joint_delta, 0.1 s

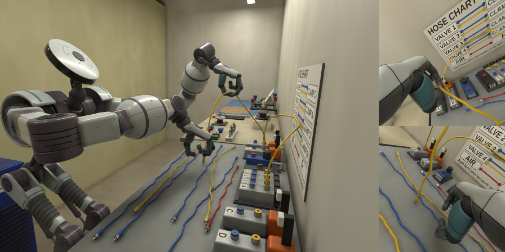R joints 130 33 -88 107 65 -70 57, 768 41 74, -1 3 -100, 92 38 0, 13, tips 24 34 133, 26 82 136, 9 54 93. L joints 118 36 -39 93 47 -104 35, 867 252 324, 14 1 -99, -99 -7 -14, 0, tips 23 -50 134, 29 -64 136, 9 -56 78. Torso joints 279. Base. Camera 1027 -892 433, -30 93 -22, 95 32 1

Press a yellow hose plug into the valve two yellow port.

R481492508502477500575499t500500499i500500500m500500500 L501500500501500499500500t502493496i501507496m500500500 B500500500
